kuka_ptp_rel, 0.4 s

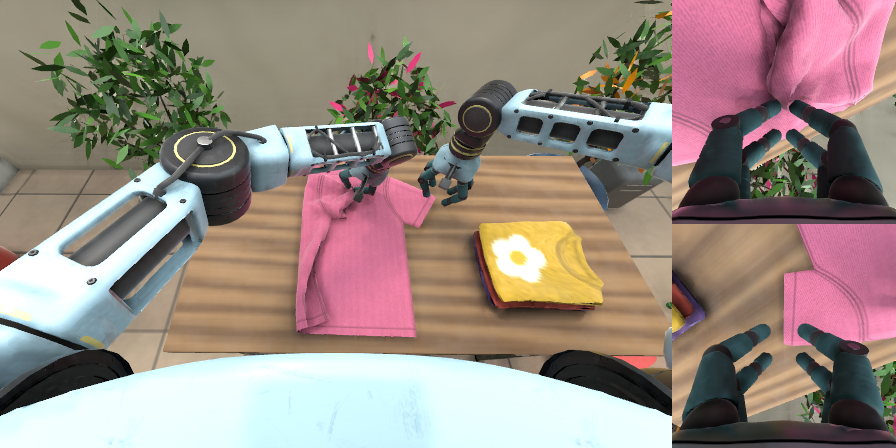R joints 96 51 -111 98 91 -72 -12, 490 -242 71, 0 0 -100, 53 85 1, 27, tips 18 -22 131, 19 22 131, -19 22 131, -19 -22 131. L joints 79 -12 -103 52 63 -80 -41, 550 -52 33, 34 23 -91, 32 88 35, 7, tips 19 13 130, 19 -11 130, -19 -10 130, -19 10 130. Torso joints 665. Base. Head 0 60. Camera 121 -2 568, 49 0 -87, 0 -100 0

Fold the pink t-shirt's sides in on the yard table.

R: GRIP(27.2)
L: PTP_REL {A1 -0.03, A2 -0.62, A3 0.15, A4 -0.65, A5 0.01, A6 -0.15, A7 -0.12}
L: GRIP(21.4)
L: SET_thumb({thumb_x 0.0, thumb_y 0.0, thumb_z 0.3})
L: SET_index({index_x 0.0, index_y -0.5, index_z 0.9})
